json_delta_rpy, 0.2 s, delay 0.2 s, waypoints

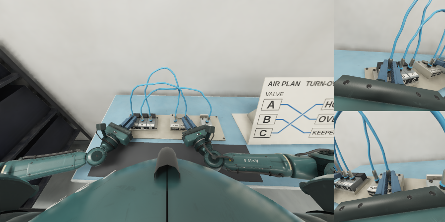R 435 -89 74, 93 36 -6, 36 -93 0, 10. L 441 165 72, 90 -44 -5, -44 -90 0, 10. Base. Head 0 48. Camera 108 0 496, 67 0 -74, 0 -100 0

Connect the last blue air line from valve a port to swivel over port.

{"right": {"rotation": {"roll": 0.0, "pitch": -0.1, "yaw": 0.4}, "grip": 0.24}, "left": {"position": {"x": -1.8, "y": 0.0, "z": -1.9}, "rotation": {"roll": 0.1, "pitch": 0.5, "yaw": -0.2}, "grip": 0.24}, "base": {"forward": -0.3, "left": -0.4, "turn_left": 0.0}}
